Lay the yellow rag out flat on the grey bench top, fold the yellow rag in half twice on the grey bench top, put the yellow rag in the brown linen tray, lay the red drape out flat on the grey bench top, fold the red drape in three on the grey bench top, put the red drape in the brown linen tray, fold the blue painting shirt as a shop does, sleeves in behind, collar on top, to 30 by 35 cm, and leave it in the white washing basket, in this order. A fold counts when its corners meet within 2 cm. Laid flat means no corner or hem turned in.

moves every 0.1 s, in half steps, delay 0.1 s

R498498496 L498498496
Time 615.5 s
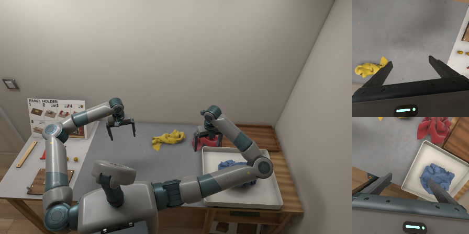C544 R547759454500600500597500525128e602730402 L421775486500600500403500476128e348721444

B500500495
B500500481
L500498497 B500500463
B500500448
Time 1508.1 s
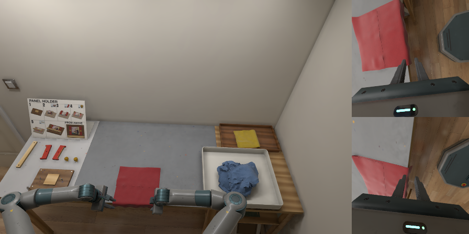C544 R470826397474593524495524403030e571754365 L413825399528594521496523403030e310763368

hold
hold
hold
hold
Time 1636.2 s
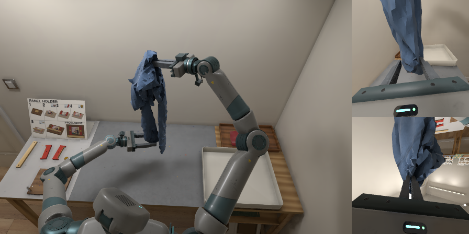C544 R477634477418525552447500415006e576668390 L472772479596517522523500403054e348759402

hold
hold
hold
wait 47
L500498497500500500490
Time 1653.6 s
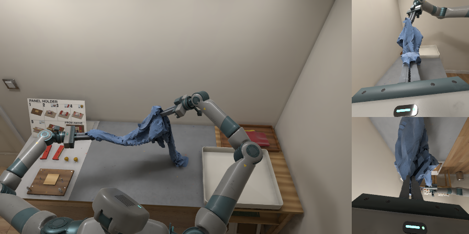C544 R483718481428565527465500406006e581700398 L393747465596517522522500402003e307741368

hold
hold
hold
hold
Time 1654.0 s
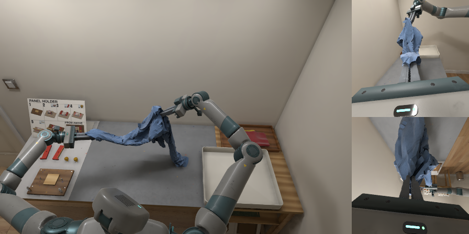C544 R483718481428565527465500406006e581700398 L393747465596517522522500402003e307741368

hold
hold
hold
hold
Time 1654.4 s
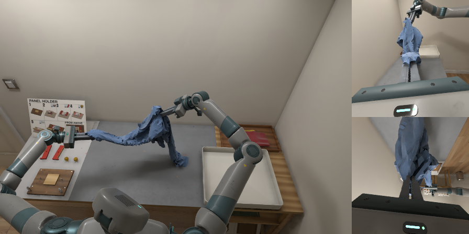C544 R483718481428565527465500406006e581700398 L393747465596517522522500402003e307741368

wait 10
R491510498500498500500 L494496497
R477526498499496499500 L487496496
R460548499498494496500e469512523 L473494494
R448566498498494493500 L463494490e493488493
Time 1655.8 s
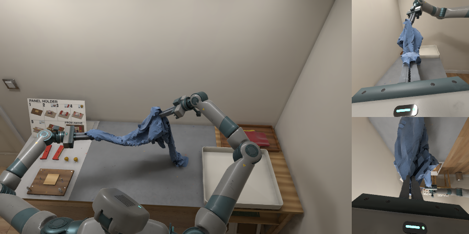C544 R480722481429565525467500406006e579701399 L392747465596517522522500402003e307740367

R441578500498492493500 L456492489
R438584500498492493500 L454490485
R436586502498492493500 L454492485
R435586503498492490500 L455494487
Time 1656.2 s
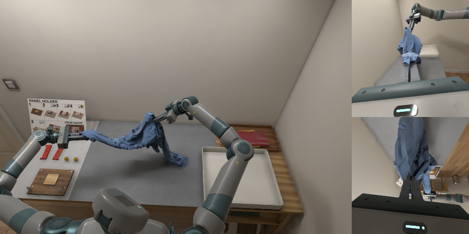C544 R470736482431569521471500404006e572704404 L384746464596517522522500402003e305738364

R435588503498492490500 L455496487500500500500
R437592504498492490500 L457498488
R442596501498492490500 L457498488
R446596500498492490500 L460496488
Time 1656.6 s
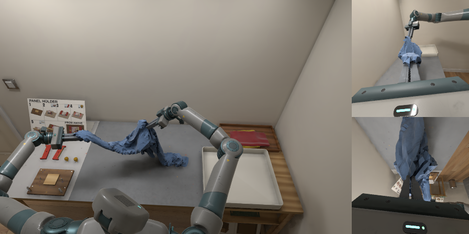C544 R459751483434573517475500403006e562710410 L376746462596517522522500402003e303737362

R449596497498492490500 L461496489
R447594495498492490500 L463496490
R449596494499494489500 L466496490
R449596494499494489500 L464496492
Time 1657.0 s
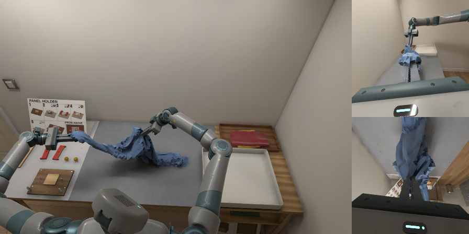C544 R451765483437577513479500402006e555715413 L370746461596517522522500402003e303736361

R452596497499494489500 L467498492
R455594499499494489500 L467498492
R456596498498494487500 L470498492
R456598498498494487500 L470498492
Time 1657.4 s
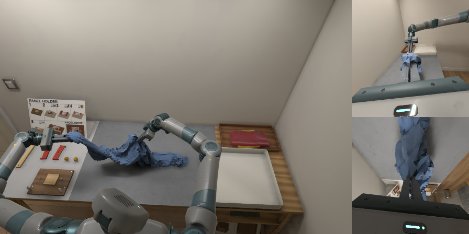C544 R443781483442581510483500402006e545721416 L365746460596517522522500402003e302736360

R456604495499494486500 L473498491
R457600496501494487500 L476498491
R467582497499494489500 L481498494
R482560499 L488498495
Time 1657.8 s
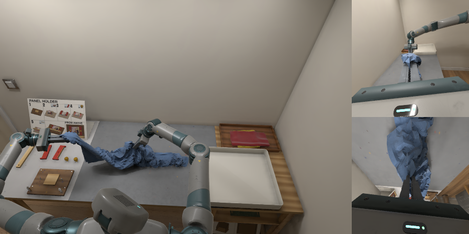C544 R435799483448585507487500401006e529730418 L359746459596517522522500402003e302735359

R493532499
R500514497
R501502496501500499500
hold
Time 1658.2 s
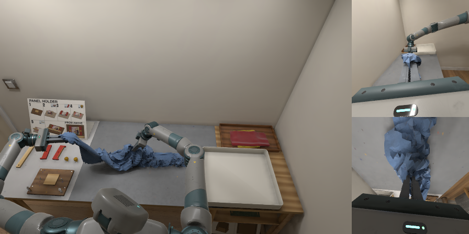C544 R434804483450586506487500401006e526732418 L359746459596517522522500402003e302735359

hold
hold
hold
hold
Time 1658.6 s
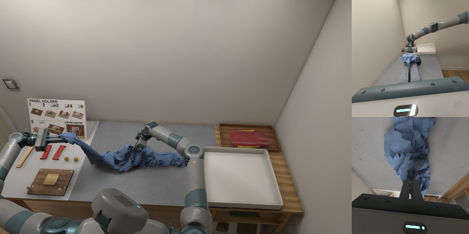C544 R434804483450586507487500401006e526732418 L358746459596517522522500402003e302735359

R503494497500500500540
R507484495500500500540e496486502
R514466494501500499540
R525438493504498498526
